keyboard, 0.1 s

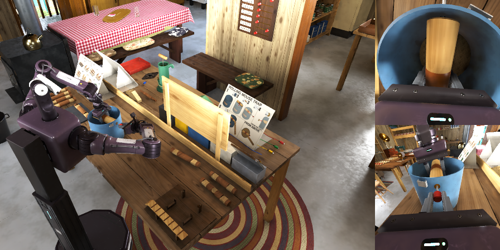R -448 1186 1471, -81 30 51, 53 0 85, 21. L -577 1207 1556, 9 98 15, -53 17 -83, 48. Base. Camera 1339, -1 63 78, 100 1 0

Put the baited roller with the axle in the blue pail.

R> a2 w1 x21 L> f1 x10 B 0 0 -0.1
